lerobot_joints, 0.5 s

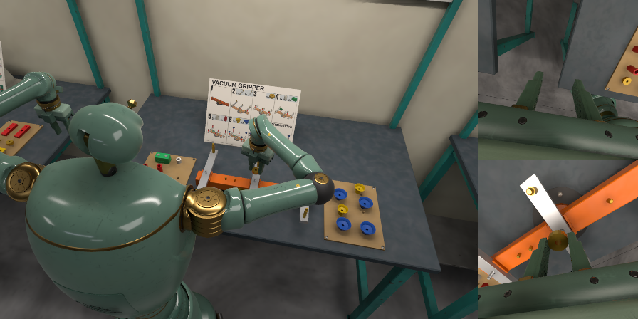R joints 92 69 -84 115 -128 112 -149, 424 -332 153, 0 0 -100, -36 -93 0, 28. L joints 130 79 -110 115 143 -122 77, 390 402 243, 0 0 -100, -1 -100 0, 45. Torso joints 334. Base. Camera -360 -377 1019, 69 10 -72, 17 -99 3
{"right_j1.pos": 91.8, "right_j2.pos": 68.6, "right_j3.pos": -84.0, "right_j4.pos": 115.3, "right_j5.pos": -127.5, "right_j6.pos": 111.8, "right_j7.pos": -148.7, "right_grip.pos": 26, "left_j1.pos": 129.9, "left_j2.pos": 79.2, "left_j3.pos": -109.8, "left_j4.pos": 114.7, "left_j5.pos": 142.9, "left_j6.pos": -122.2, "left_j7.pos": 76.7, "left_grip.pos": 41, "t1.pos": 333.6, "forward.pos": 0.0, "left.pos": 0.0, "turn_left.pos": 0.0}

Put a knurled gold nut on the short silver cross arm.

{"right_j1.pos": 90.8, "right_j2.pos": 69.7, "right_j3.pos": -84.5, "right_j4.pos": 116.4, "right_j5.pos": -128.1, "right_j6.pos": 110.8, "right_j7.pos": -148.7, "right_grip.pos": 16, "left_j1.pos": 129.9, "left_j2.pos": 79.2, "left_j3.pos": -109.8, "left_j4.pos": 114.7, "left_j5.pos": 142.9, "left_j6.pos": -122.3, "left_j7.pos": 76.8, "left_grip.pos": 41, "t1.pos": 333.6, "forward.pos": -0.1, "left.pos": 0.0, "turn_left.pos": 0.0}
